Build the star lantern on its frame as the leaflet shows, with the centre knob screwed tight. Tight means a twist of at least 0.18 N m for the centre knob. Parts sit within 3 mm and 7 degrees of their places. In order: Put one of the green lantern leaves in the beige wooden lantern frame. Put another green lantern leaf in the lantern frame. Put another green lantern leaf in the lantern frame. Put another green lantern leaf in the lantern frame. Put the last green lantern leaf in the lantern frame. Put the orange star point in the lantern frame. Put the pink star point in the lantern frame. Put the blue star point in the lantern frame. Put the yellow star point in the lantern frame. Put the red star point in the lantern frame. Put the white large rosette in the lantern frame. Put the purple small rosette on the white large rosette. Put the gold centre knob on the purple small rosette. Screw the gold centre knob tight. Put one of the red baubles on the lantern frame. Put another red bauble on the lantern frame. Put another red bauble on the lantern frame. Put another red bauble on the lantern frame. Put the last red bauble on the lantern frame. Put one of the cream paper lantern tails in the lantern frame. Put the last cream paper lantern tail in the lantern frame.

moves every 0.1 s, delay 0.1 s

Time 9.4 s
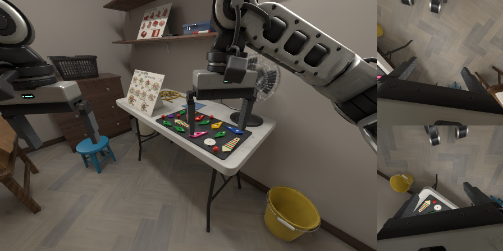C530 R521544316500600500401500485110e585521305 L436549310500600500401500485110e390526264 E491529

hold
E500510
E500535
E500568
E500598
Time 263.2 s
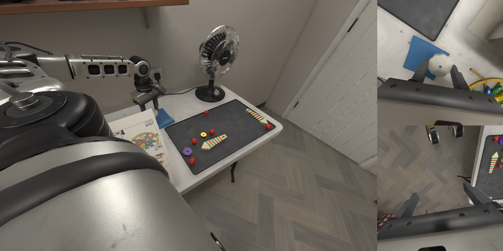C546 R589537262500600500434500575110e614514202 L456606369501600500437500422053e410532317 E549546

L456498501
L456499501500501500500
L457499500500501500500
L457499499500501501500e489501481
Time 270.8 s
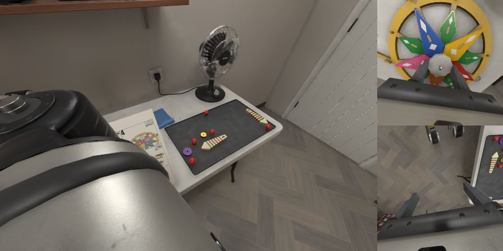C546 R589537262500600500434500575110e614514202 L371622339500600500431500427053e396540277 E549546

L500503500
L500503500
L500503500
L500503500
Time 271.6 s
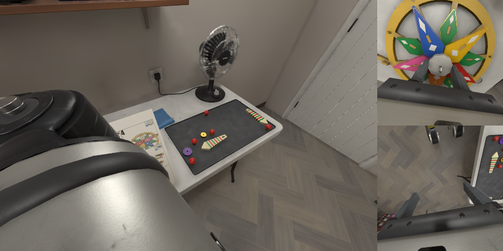C546 R589537262500600500434500575110e614514202 L371624339500600500431500427053e396542278 E549546

L500503500
L500504500
hold
hold
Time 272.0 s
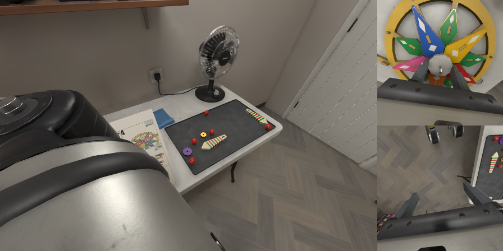C546 R589537262500600500434500575110e614514203 L370624339500600500431500427053e396542278 E549546

L500503500
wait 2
L501503500
hold
L501503499
L500504499
hold
L499503499
hold
L499503500
L498503501
hold
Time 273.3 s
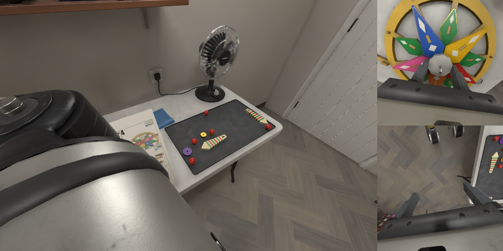C546 R589537262500600500434500575110e613514203 L370624340500600500431500427053e396542278 E549546

L500504501
hold
L501503501
L502503501
L503503500
hold
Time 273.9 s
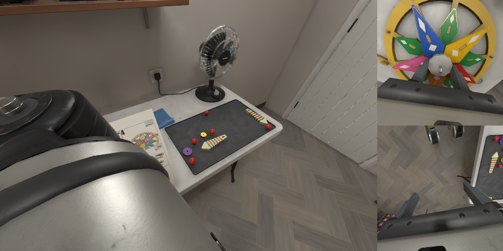C546 R589537262500600500434500575110e614515203 L371624340500600500431500427053e396542278 E549546

L502504499
L501503498
hold
L499503498
L498504497
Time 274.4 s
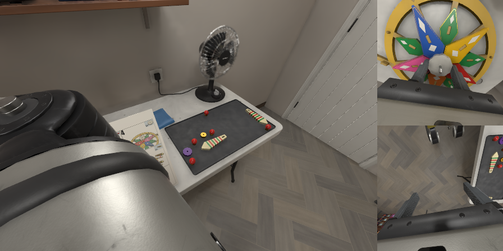C546 R589537262500600500434500575110e613515203 L371624339500600500431500427053e396542278 E549546

L498503498
L497503498
L496504498
L496503499
L497503500
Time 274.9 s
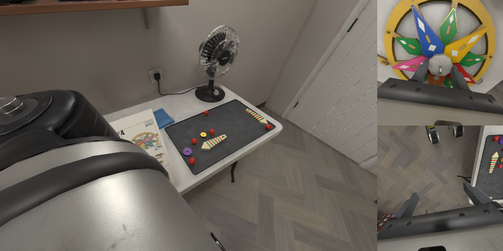C546 R589537262500600500434500575110e613514203 L370624339500600500431500427053e396542278 E549546

L498504501
L499504501
L501503501
L502503502
L502504501
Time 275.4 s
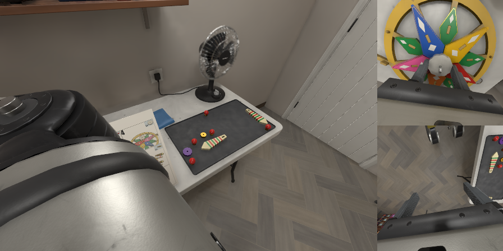C546 R589537262500600500434500575110e614515203 L370624339500600500431500427053e396542278 E549546

L502503500
L503503500
L502503501
L501503500500501500500
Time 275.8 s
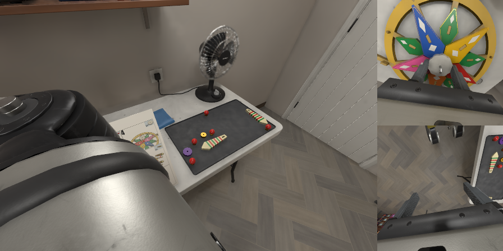C546 R589537262500600500434500575110e614515203 L371624339500600500431500427053e396542278 E549546

L501503500500502500500
L500503500
L500504500500499500500
L500503500500497500500
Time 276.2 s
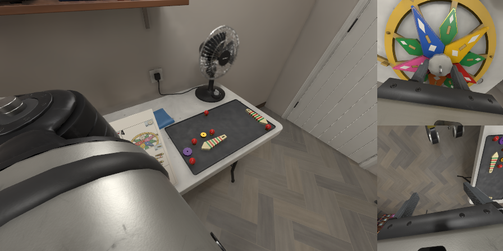C546 R589537262500600500434500575110e614514203 L371624339500600500430500428053e396542278 E549546

hold
L500503500500501500500
L499503500500503500500
hold
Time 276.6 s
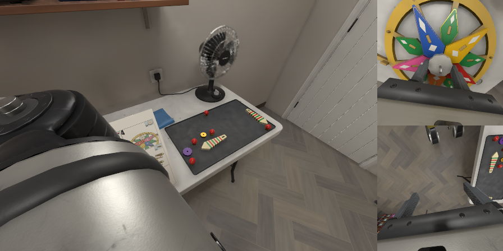C546 R589537262500600500434500575110e614514203 L370624339500600500431500428053e396542278 E549546

L499504500500500500500
L500503500500497500500
L499503500
L499503500500500500500
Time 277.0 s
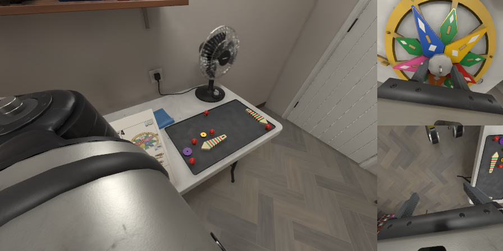C546 R589537262500600500434500575110e614514203 L370624340500600500432500427053e396542278 E549546

L500504500500503500500
L500503499500503500500
L500503499500500500500
L500503499500497500500
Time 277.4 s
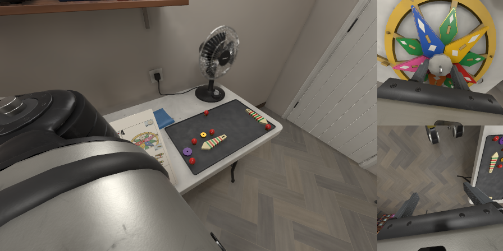C546 R589537262500600500434500575110e614514202 L371624339500600500430500428053e396542278 E549546

L500504499500497500500
L499503498
L499503498500502500500
L499503499500503500500
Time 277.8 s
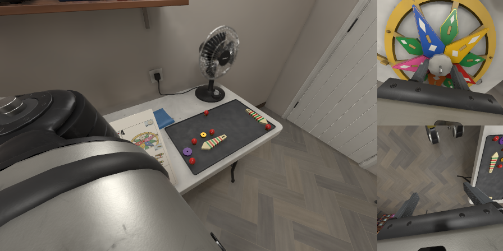C546 R589537262500600500434500575110e614514202 L370624339500600500432500427053e396542277 E549546

L499504499
L498503499500498500500
L497503499500497500500
L498504500
